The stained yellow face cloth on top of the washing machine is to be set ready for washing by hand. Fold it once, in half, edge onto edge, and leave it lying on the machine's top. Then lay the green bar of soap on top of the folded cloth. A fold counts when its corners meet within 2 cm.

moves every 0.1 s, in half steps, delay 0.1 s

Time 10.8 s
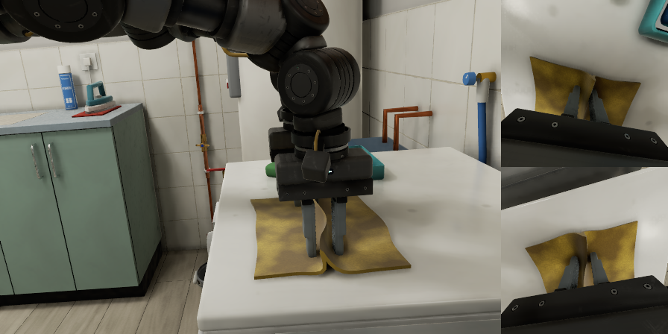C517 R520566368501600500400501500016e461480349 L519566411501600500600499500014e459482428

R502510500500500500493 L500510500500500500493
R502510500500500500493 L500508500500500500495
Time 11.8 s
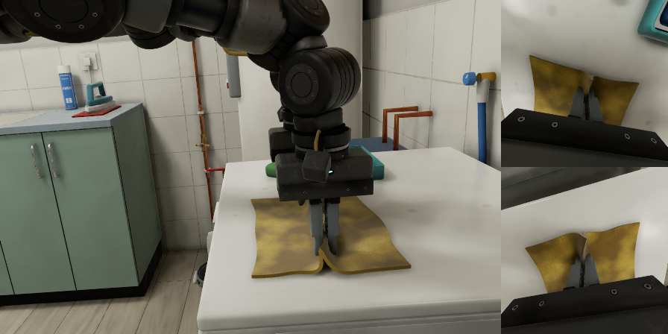C517 R520566368501600501400501500005e461480349 L520566411501600500600499501006e459482429

hold
R504486499499500496500 L504488499500500498500
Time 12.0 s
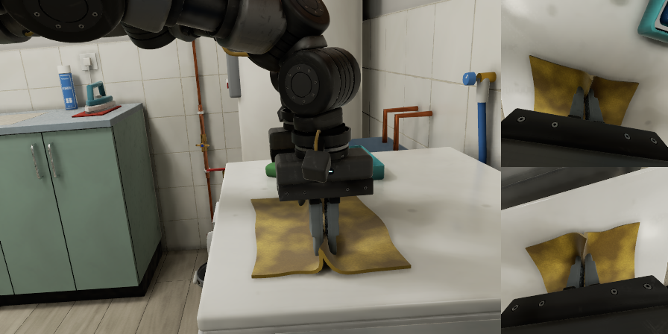C517 R520566368501600501400501500005e461480349 L520566411501600500600499501006e459482429

R510462501499500492500 L508464499501500492500
R518438500498500486500 L514440500500500486500
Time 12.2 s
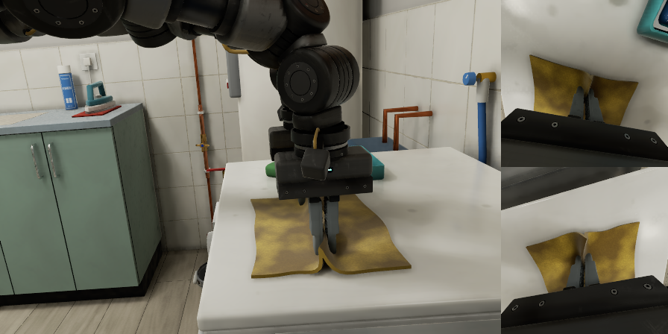C517 R520564368502600500400502500005e461479348 L520565411502600500600498501006e460481429

R518428502500500484500 L516426500500502484500
R526426501499500480500 L524422501500502482500
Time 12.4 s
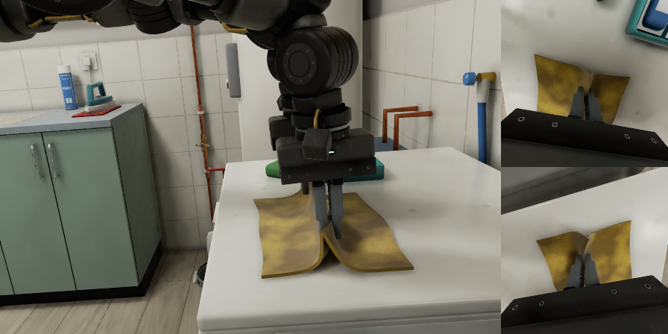C517 R522558368507600500400507500005e462474344 L522559411507600500600493501006e461476434

R538434499499500478500 L534428500499500480500
R554444499499500476500 L552440497499500478500
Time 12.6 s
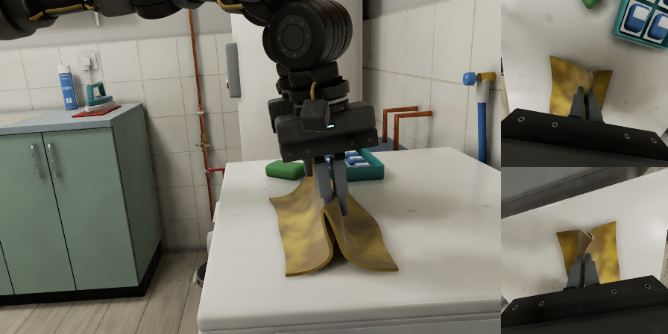C517 R525551368513599500401513500005e462469340 L524551411513599500599487500005e462470438

R562452498501500476500 L566454500501500474500
R568460499501500476500 L575464501501500474500
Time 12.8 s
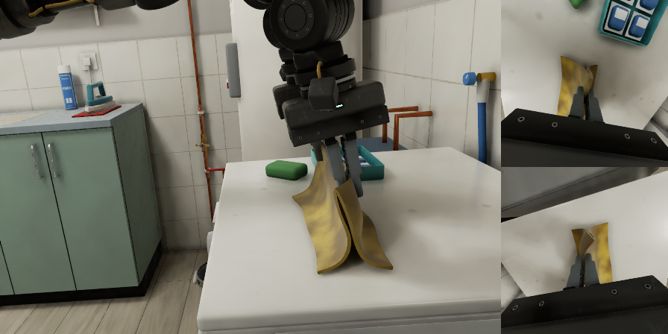C517 R530546368521598500402521500005e462466340 L529545411520598500598480500005e462466439

R566468500501500476500 L575468501501500474500
R559478501499500480500 L560476498499500480500
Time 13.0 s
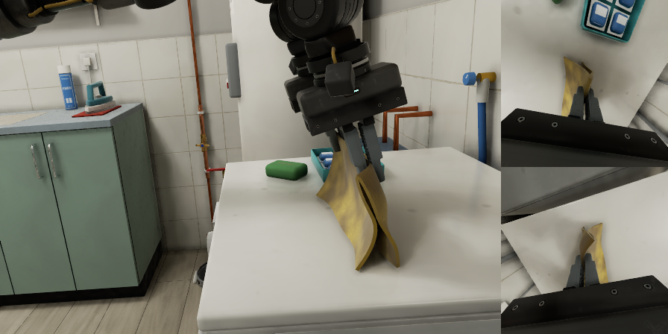C517 R537542368528596500404528500005e462464340 L536542411528596500596472500006e461466437

R544484500498500484500 L542484499500500484500
R526492501499500490500 L522494499
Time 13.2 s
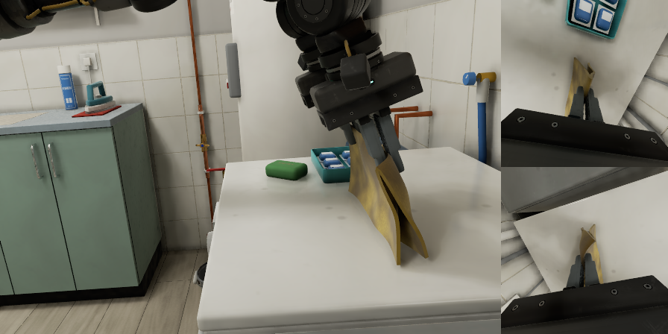C517 R542540368534594500406534500005e462465343 L542540411534594500594466500005e461467434

hold
L502500500
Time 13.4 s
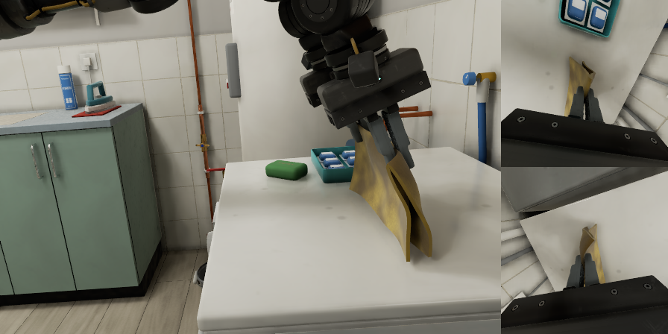C517 R544539368536593500407536499005e461466345 L544539411536593500593464500005e460468433

hold
hold
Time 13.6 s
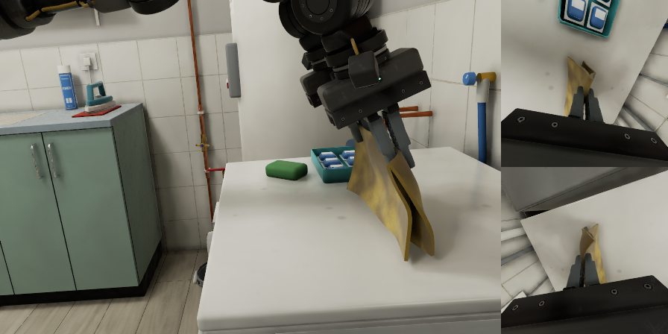C517 R544539368537593500407537499005e461466345 L544539411536593500593464500005e460468432

hold
hold
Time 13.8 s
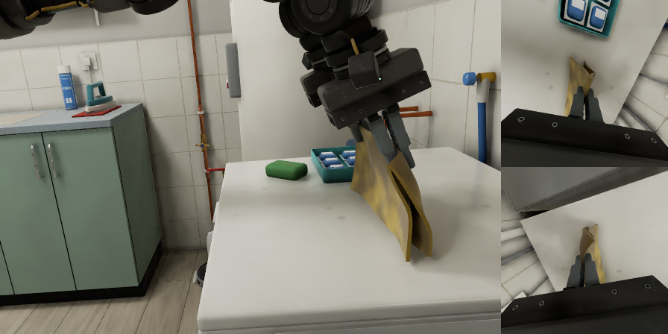C517 R544539368537593500407537499005e461466345 L544539411536593500593464500005e460468432

hold
R500498500500500498500
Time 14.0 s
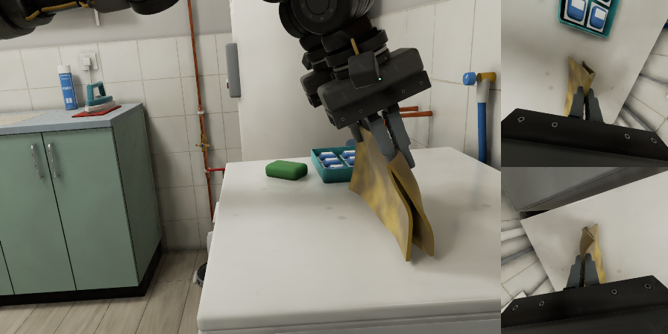C517 R544539368537593500407537499005e461466345 L544539411536593500593464500005e460468432

hold
hold
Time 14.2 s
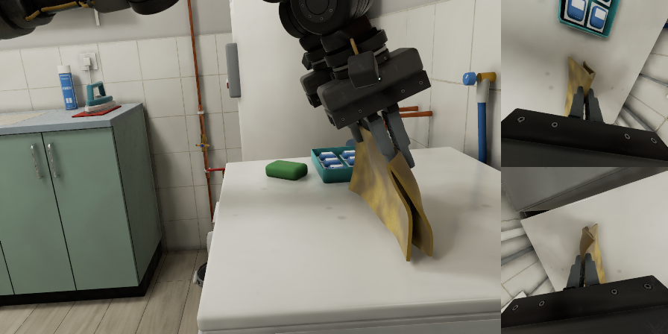C517 R544539368537593500407537499005e461466345 L544539411536593500593464500005e460468432

hold
hold
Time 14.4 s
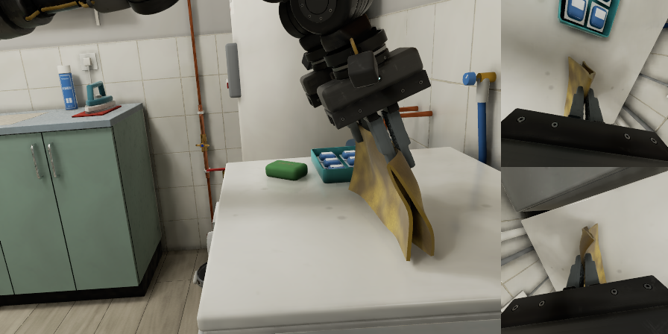C517 R544539368537593500407537499005e462466344 L544539411536593500593464500005e460468432

hold
hold
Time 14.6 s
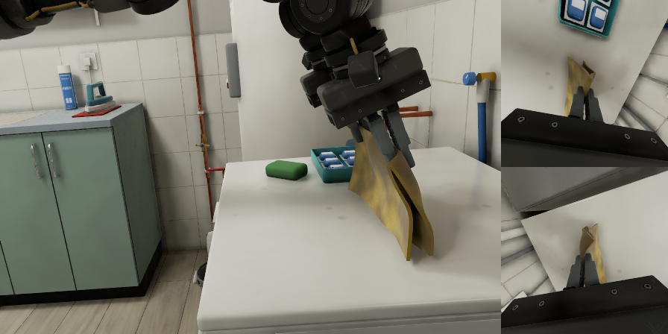C517 R544539368537593500407537499005e462466344 L544539411536593500593464500005e460468432

hold
hold
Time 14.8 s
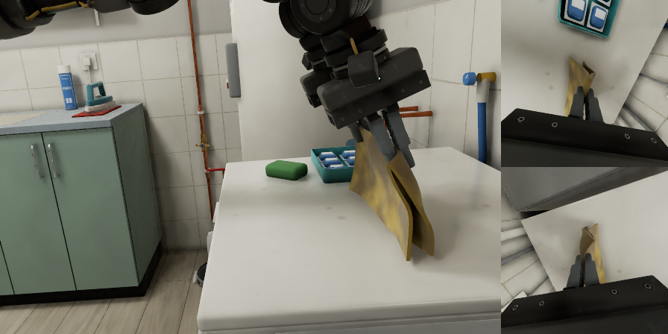C517 R544539368537593500407537499005e462466344 L544539411536593500593464500005e460468432

hold
hold
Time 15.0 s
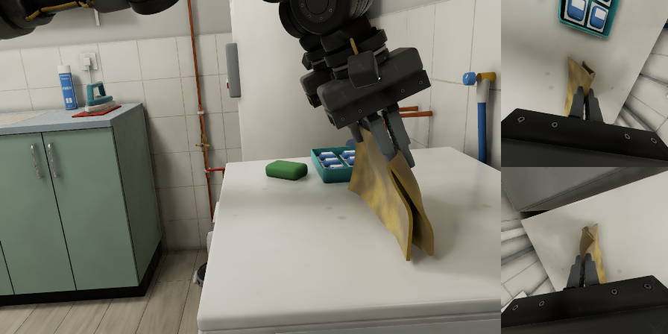C517 R544539368537593500407537499005e462466344 L544539411536593500593464500005e460468432

hold
hold
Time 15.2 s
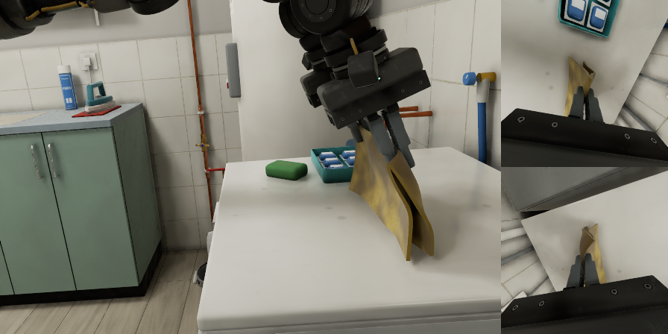C517 R544539368537593500407537499005e462466344 L544539411536593500593464500005e460468432

hold
R486512498499500494500 L484512502501500492500
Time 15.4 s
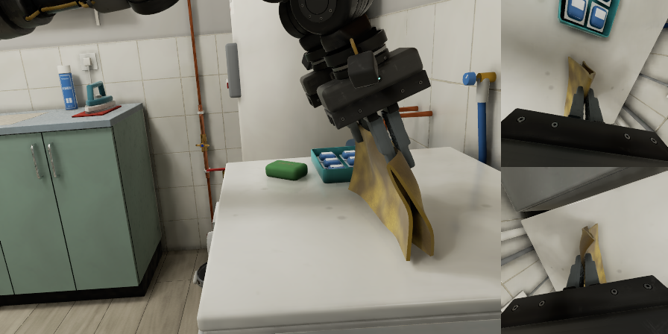C517 R544539368537593500407537499005e462466344 L544539411536593500593464500005e460468432

R471520498500500486500 L472520502500500486500
R460522499500500482500e509492392 L460518501500500482500
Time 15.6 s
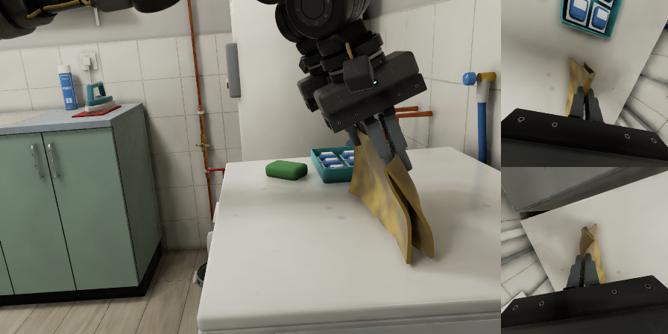C517 R542541368539592499408539499005e462465342 L542541411539592501592461500005e461468435

R442518501502500482500 L441518499500500482500
R427518499502500482500 L425518499500500482500
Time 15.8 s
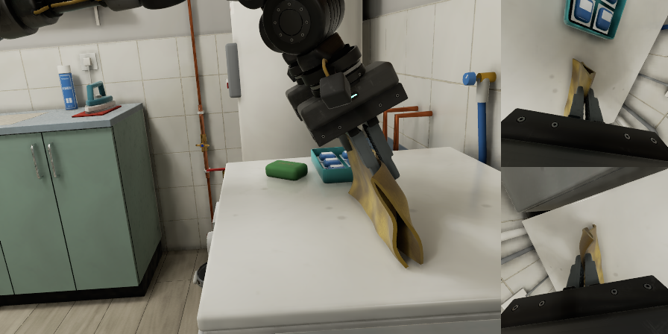C517 R538543368545589500411545499005e463464331 L538543411544590501590456500005e463466447

R417518498502500484500 L417520498498500484500
R417522500500500486500 L417522500498500486500
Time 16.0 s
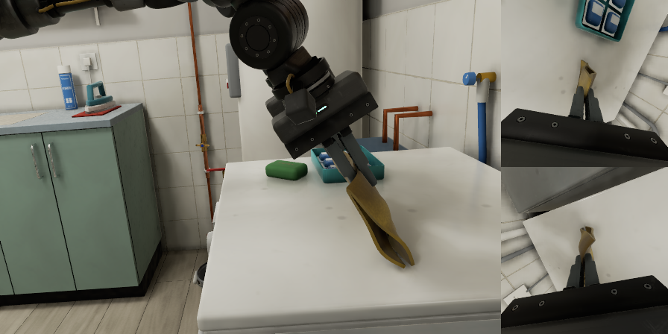C517 R531544368550586500414550500005e463464323 L531545411550587501587450500005e463465456

R420530502499500490500 L419530500501500490500e498508532
R424536502499500492500 L423534500501502492500e499508520
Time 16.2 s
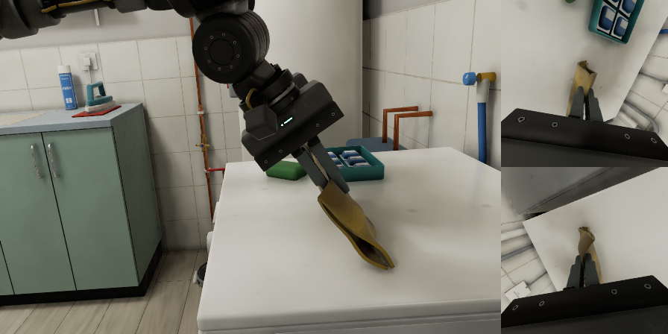C517 R523547368554584500416554500005e463465317 L523547411554584500584446501005e463466462

R427540499499500494500 L427540499501500494500e501514506
R433542498499500494500 L434542500501500494500
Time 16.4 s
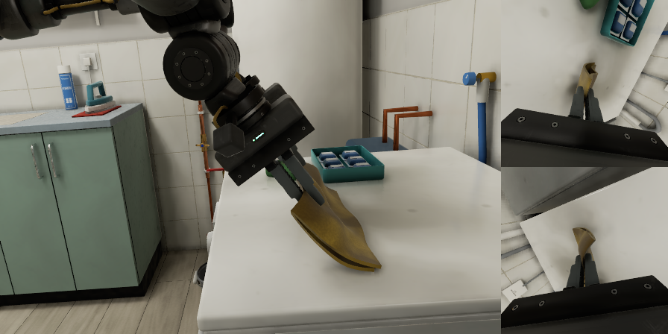C517 R516550368556583500417556500005e463466315 L515550411556583500583444500005e463467464

R436544500499500494500e503522506 L436544500
R442542501 L442544501499500496500
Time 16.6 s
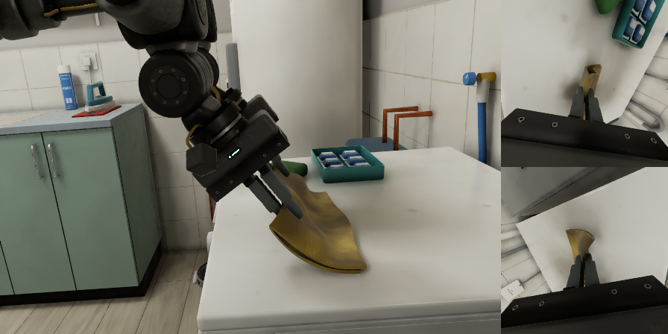C517 R509554368558582500418558500005e463468314 L509554410558582500582442500005e463469464

R452536500 L452536500
R466526500500500498500 L466526500500500498500
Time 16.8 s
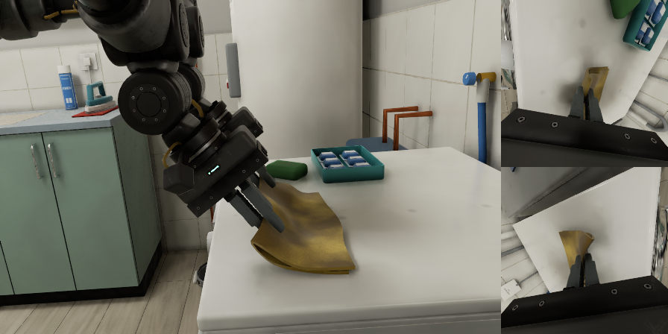C517 R503558368559581500419559500005e463470315 L503559411559581500581441501005e463471464

R482512500 L482512500
hold
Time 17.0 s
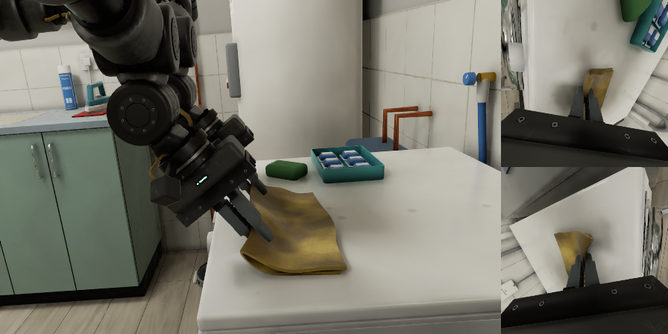C517 R500561368559581500419559500005e463472315 L500561411559581500581441501005e463474464

L500500500
R500500500
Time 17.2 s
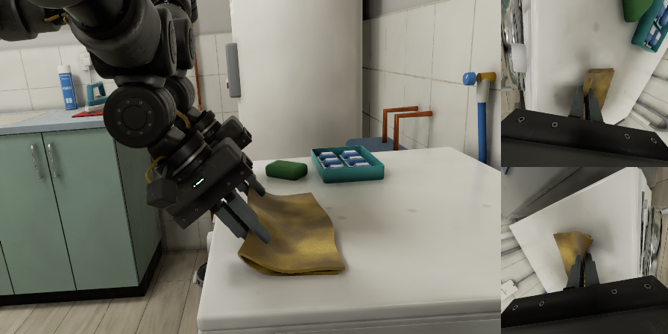C517 R500561368559581500419559500005e463473315 L500561410559581500581441500005e463474464

hold
R500500500500500500535 L500500500500500500535
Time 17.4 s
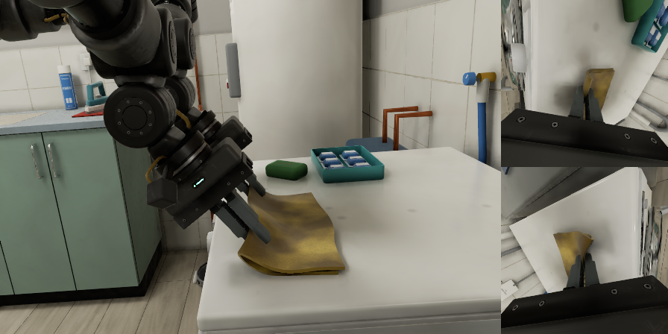C517 R500561368559581500419559500005e463473315 L500561410559581500581441500005e463474464

hold
hold
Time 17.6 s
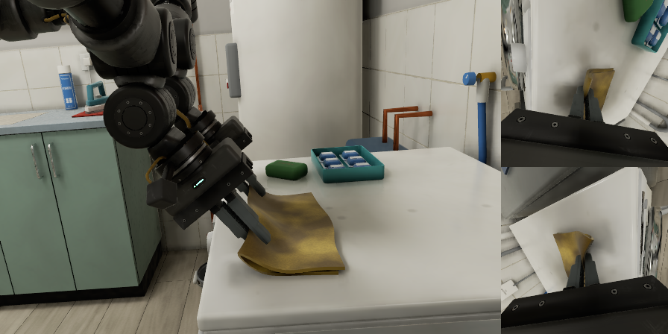C517 R500561368559581500419559500009e463473315 L500561410559581500581441500005e463474464

hold
hold
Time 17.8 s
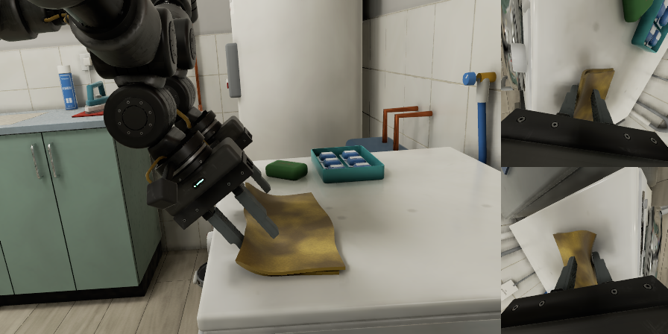C517 R500561368559581500419559500037e463473315 L500561411559581500581441500034e463474464

hold
L498498500
